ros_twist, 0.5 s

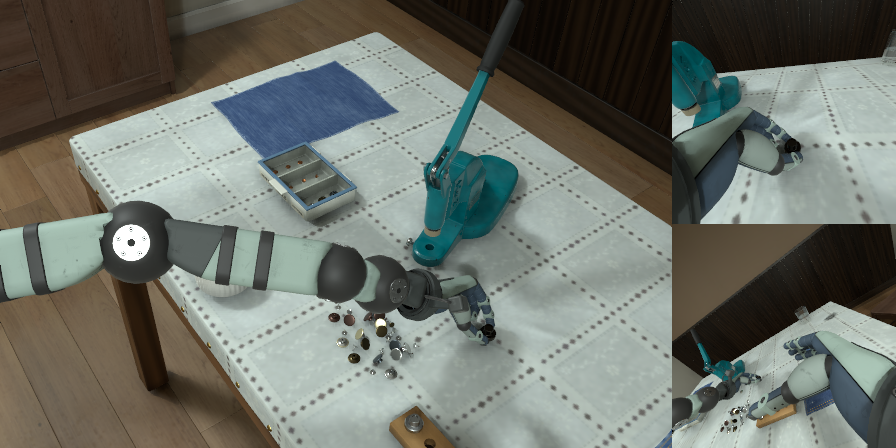R 455 -361 960, 41 90 -15, 90 -42 -9, 81, tips 13 -10 103, 18 89 104, 3 89 105, -11 90 102. L 718 -117 773, 30 -57 -76, -88 -47 0, 9, tips 13 -24 104, 13 -55 105, 5 -37 61, -9 -34 54. Camera 181 -480 1543, 44 58 -69, 81 -59 2

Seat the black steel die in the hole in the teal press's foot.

right_twist: {linear: {x: 0.000, y: 0.000, z: 0.000}, angular: {x: 0.00, y: 0.00, z: 0.00}}
right_gripper: {position: 0.081}
right_thumb: {thumb_x: 0.000, thumb_y: 0.000, thumb_z: 0.000}
right_index: {index_x: 0.000, index_y: 0.000, index_z: 0.000}
right_middle: {middle_x: 0.000, middle_y: 0.000, middle_z: 0.000}
right_ring: {ring_x: 0.000, ring_y: 0.000, ring_z: 0.000}
left_twist: {linear: {x: -0.002, y: 0.019, z: 0.044}, angular: {x: 0.01, y: 0.01, z: 0.02}}
left_gripper: {position: 0.000}
left_thumb: {thumb_x: 0.000, thumb_y: -0.005, thumb_z: -0.001}
left_index: {index_x: 0.001, index_y: 0.003, index_z: 0.000}
left_middle: {middle_x: 0.000, middle_y: 0.000, middle_z: -0.007}
left_ring: {ring_x: 0.000, ring_y: 0.000, ring_z: -0.005}
